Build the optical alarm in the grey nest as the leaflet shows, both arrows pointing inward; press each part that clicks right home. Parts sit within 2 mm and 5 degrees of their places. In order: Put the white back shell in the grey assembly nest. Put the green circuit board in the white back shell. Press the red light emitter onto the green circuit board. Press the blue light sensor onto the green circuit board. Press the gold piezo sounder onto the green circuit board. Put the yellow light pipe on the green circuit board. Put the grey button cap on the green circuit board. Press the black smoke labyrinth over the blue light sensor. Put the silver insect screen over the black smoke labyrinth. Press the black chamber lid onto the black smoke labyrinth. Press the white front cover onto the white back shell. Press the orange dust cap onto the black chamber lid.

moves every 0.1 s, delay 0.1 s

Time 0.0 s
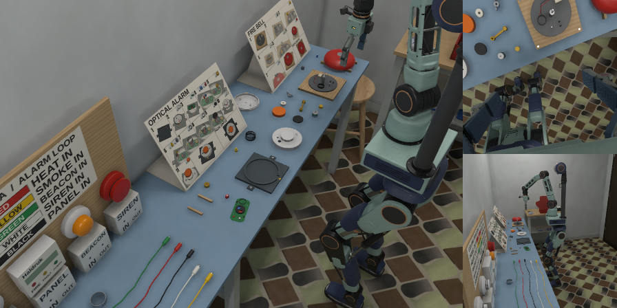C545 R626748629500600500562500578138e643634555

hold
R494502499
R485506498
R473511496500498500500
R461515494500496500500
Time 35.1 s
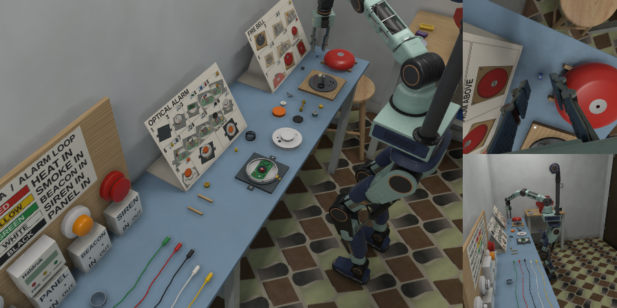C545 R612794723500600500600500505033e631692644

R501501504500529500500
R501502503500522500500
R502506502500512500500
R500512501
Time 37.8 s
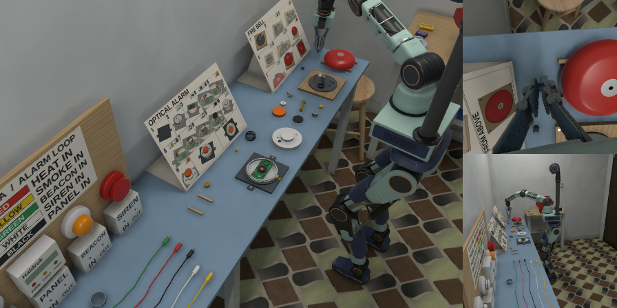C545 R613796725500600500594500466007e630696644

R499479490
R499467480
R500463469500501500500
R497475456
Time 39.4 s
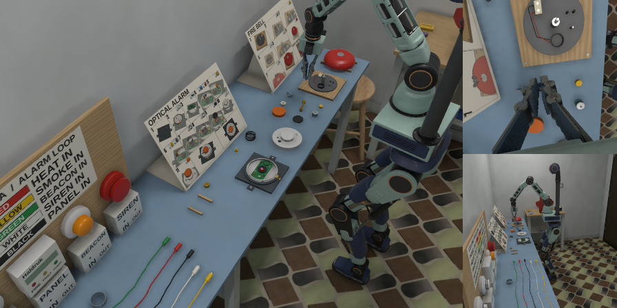C545 R586781646501600501591500459007e618650591

R472500442499502500500
R472500442499502500500
R471501441499502500500
R472500441500502500500
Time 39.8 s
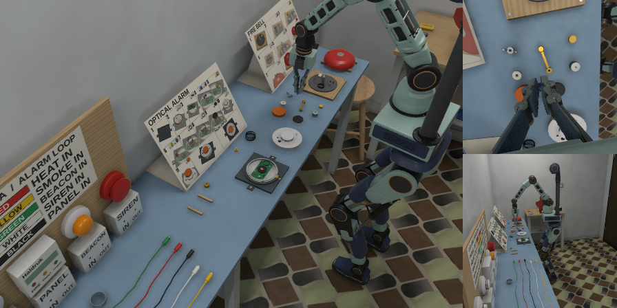C545 R574781620500600500590500456007e616648577

R473500443500502500500
R472500442499503500500
R472500441
R472500441499502501500
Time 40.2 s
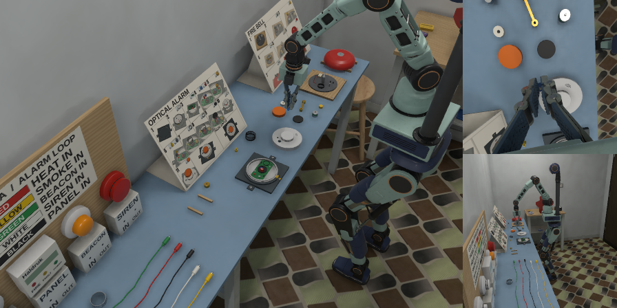C545 R562781595501600500588499452007e614648563

R472500441500502501500
R472501442500502500500
R472503440499502500500
R474506443
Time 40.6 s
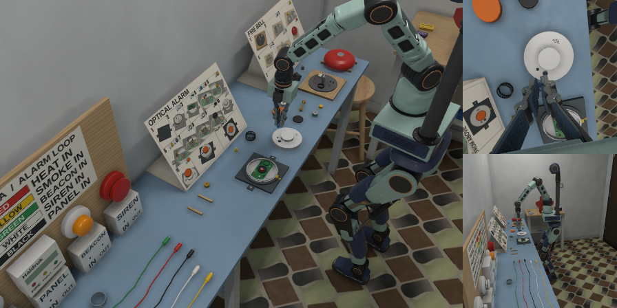C545 R549781569501600501586500450007e611652550

R476509447499501501500
R478514454
R482517464
R486517472
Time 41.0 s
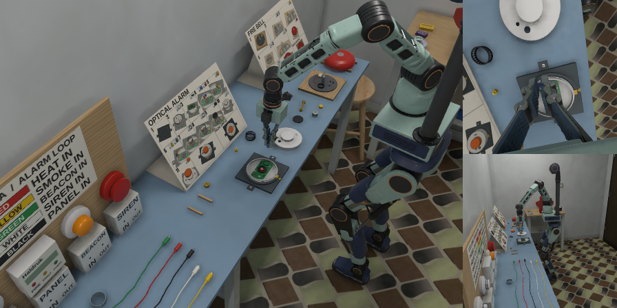C545 R539785546501600500585499448007e607660539

R489514480
R493510487500500501500
R496506493
R498503496
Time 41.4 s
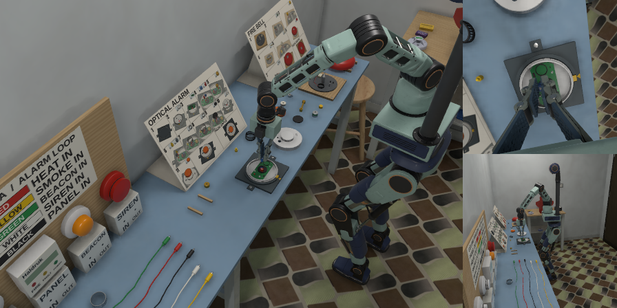C545 R534792536501600500585499448007e603667534

R498502497
R498502497
R499502498
hold
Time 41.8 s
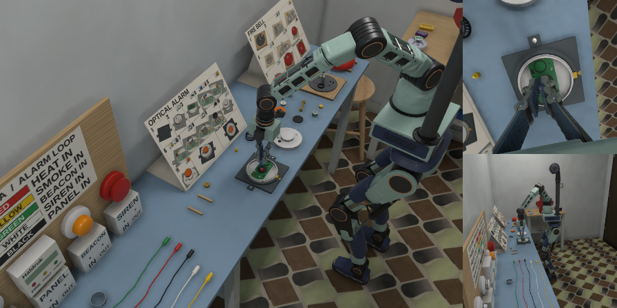C545 R533793534500600500585500448007e602669533

hold
R500500500
hold
R500501500
R500502500
R501504499
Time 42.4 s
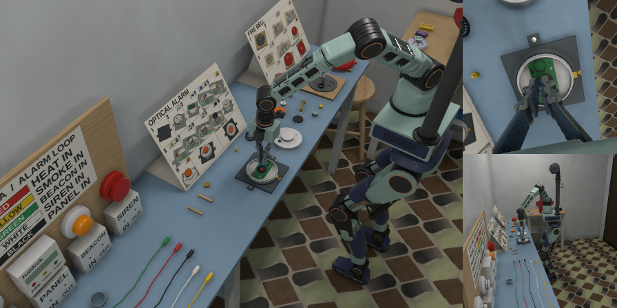C545 R533793534500600500585500448007e602669533

R501505499
R501505499
R500505500
R500505500
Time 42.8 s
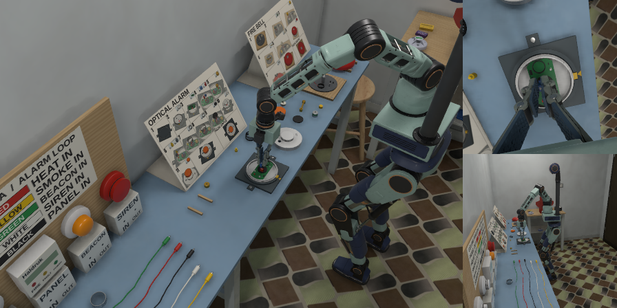C545 R533795534500600500585500448007e601670533

R500504500
R500503500
R500503500
R499504500
